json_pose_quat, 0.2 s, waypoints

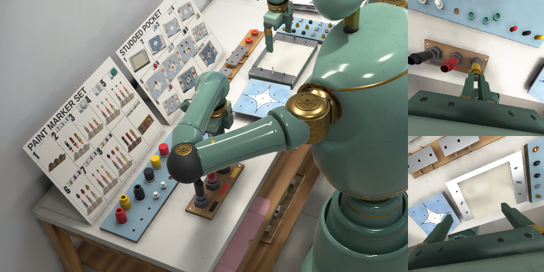R 465 -242 144, 0 0 -100, 0 -100 0, 110. L 375 242 125, 0 0 -100, 17 -98 0, 11. Base. Camera -441 1212 1379, 48 -54 -69, -81 -58 -11
{"right": {"position": [0.465, -0.242, 0.144], "rotation": [0.001, 1.000, 0.001, 0.000], "gripper": 0.110}, "left": {"position": [0.375, 0.242, 0.125], "rotation": [0.001, -0.996, -0.087, 0.001], "gripper": 0.011}, "base": [0.000, 0.000, 0.000]}

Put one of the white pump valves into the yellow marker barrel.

{"right": {"position": [0.466, -0.242, 0.143], "rotation": [0.000, 1.000, 0.000, 0.000]}, "left": {"position": [0.375, 0.242, 0.117], "rotation": [0.003, -0.996, -0.093, -0.002], "gripper": 0.000}}
